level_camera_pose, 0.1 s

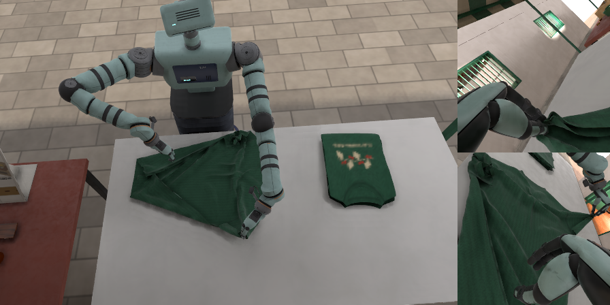R -314 1163 658, -15 98 10, 86 18 -48, 35, tips 13 15 105, 17 63 106, 4 63 105. L 16 1170 310, -29 86 -41, 50 50 71, 0, tips 12 -31 106, 18 -41 105, 6 -43 107. Base. Camera 1284, -3 87 50, 100 4 0
R421791415485598510586518452035t500500500i500500500m500500500 L504793328471586459550550571000t500500500i500500500m500500500 B500500500

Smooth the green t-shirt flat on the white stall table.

R415792411488599506591513462035m500500501 Lt503473488i497515493m498511494
